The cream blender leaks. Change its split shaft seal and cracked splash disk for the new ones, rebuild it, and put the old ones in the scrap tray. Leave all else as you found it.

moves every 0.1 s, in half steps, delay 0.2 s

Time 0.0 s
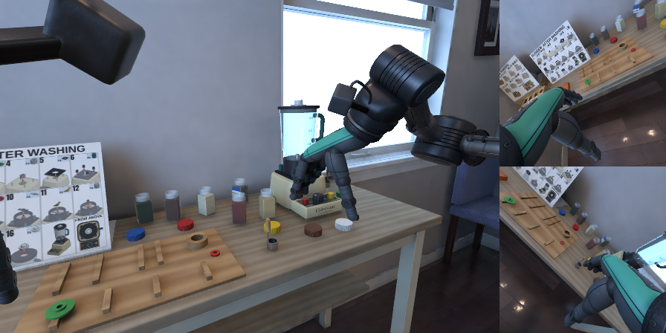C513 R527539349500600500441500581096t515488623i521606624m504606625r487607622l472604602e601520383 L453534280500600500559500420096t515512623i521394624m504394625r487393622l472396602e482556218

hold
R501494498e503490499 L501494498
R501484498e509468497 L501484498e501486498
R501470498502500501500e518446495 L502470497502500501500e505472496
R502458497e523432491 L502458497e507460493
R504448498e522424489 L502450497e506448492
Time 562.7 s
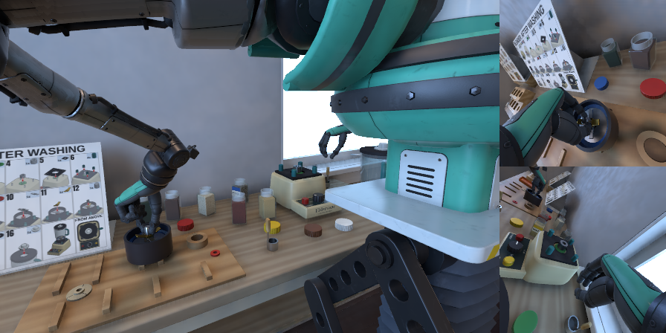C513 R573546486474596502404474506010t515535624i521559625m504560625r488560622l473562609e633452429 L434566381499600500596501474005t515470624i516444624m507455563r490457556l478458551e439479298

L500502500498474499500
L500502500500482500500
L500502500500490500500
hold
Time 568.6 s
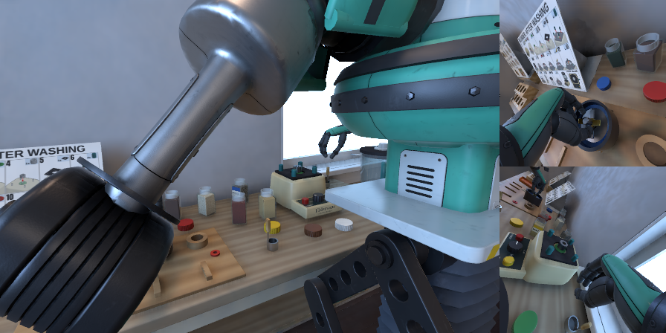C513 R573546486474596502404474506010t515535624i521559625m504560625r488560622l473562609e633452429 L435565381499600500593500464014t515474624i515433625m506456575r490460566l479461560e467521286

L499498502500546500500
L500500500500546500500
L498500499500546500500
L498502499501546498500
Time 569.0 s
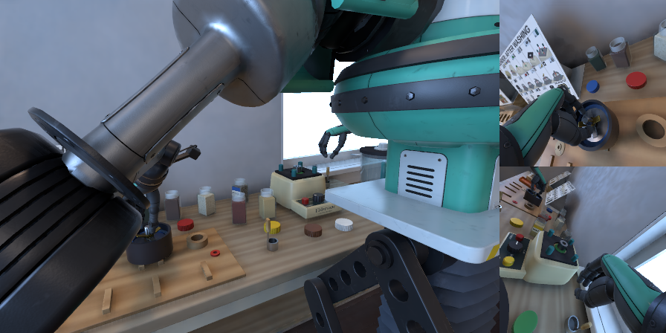C513 R573546486474596502404474506010t515535624i521559625m504560625r488560622l473562609e633452429 L435565381499600499577500436014t515474624i515433625m506456575r490460566l479461560e464514280

L498500499501544498500
L500500500500544500500
L500500500500546500500
L500500500500546500500
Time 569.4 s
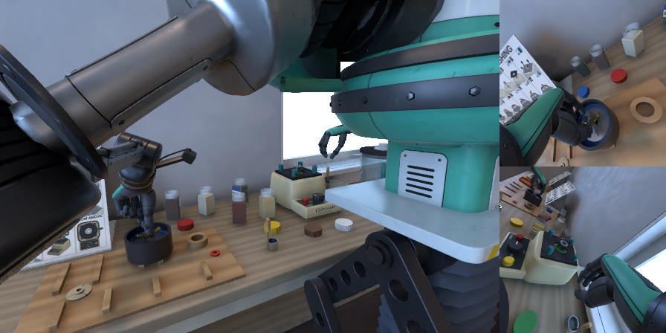C513 R573546486474596502404474506010t515535624i521559625m504560625r488560622l473562609e633452429 L434565380499600499553500415014t515474624i515433625m506456575r490460566l479461560e460505276

L500498500501546498500
L500500500501546498500
L500500500500546500500
L500500500500546500500
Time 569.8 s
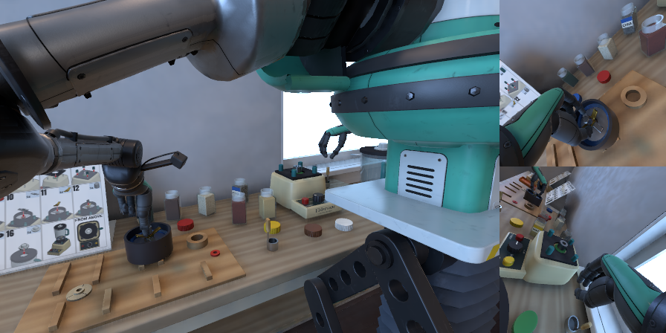C513 R573546486474596502404474506010t515535624i521559625m504560625r488560622l473562609e633452429 L434565380500600500523500403014t515474624i515433625m506456575r490460566l479461560e455496276

L500500500498546499500
L500498500498546499500
L503498499500546500500e480482522
L503500499500546500500
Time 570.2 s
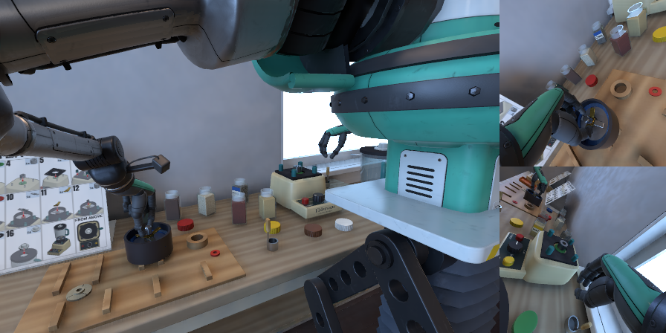C513 R573546486474596502404474506010t515535624i521559625m504560625r488560622l473562609e633452429 L434565380499600499491499400014t515474624i515433625m506456575r490460566l479461560e450491280

L501502498500546500500
L499500502500544500500
L499500502500538500500
L500500500500528500500t499500500
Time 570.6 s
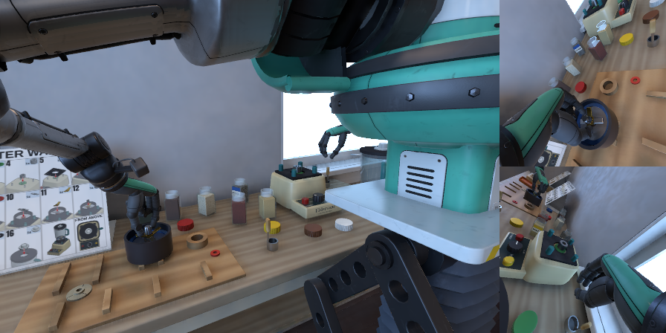C513 R573546486474596502404474506010t515535624i521559625m504560625r488560622l473562609e633452429 L434565380499600500460499408014t516474624i515433625m506456575r490460566l479461560e446488285

L501500498498516499500
hold
L500500500500502500500
hold
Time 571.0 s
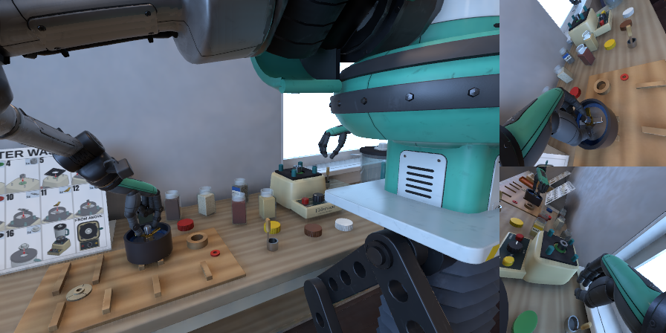C513 R573546486474596502404474506010t515535624i521559625m504560625r488560622l473562609e633452429 L434565380499600499448499414015t516474625i515432625m506456575r490460566l479461560e444486288

Lt498499499i499501500
hold
L501500503t498499500
L499500504
hold
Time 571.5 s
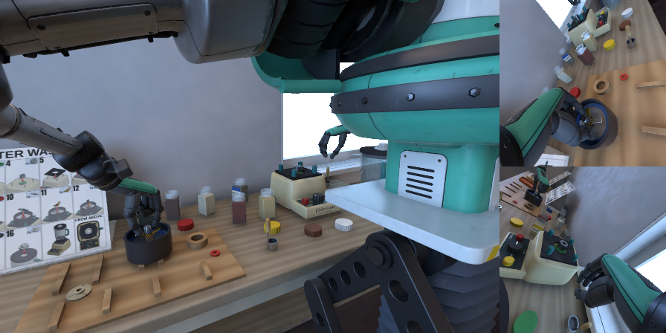C513 R573546486474596502404474506010t515535624i521559625m504560625r488560622l473562609e633452429 L434565380499600499448499415015t515474624i515433625m506457575r490460566l479461560e444487288

hold
hold
Lt500494500i501505500
hold
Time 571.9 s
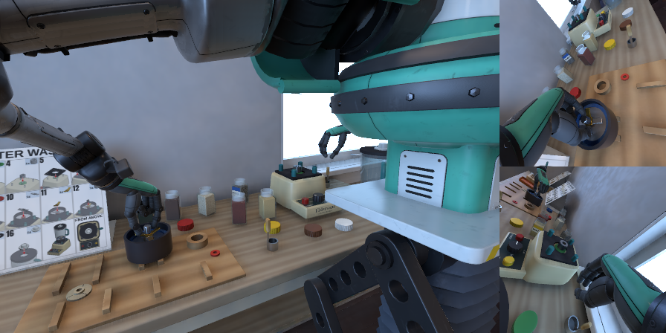C513 R573546486474596502404474506010t515535624i521559625m504560625r488560622l473562609e633452429 L434565381499600499448499415014t515474625i515433625m506457575r490460566l479461560e444486289

Lt500494500i500505500
Lt500494500i500505500
Lt500495500i500505500
L500500500i500501500
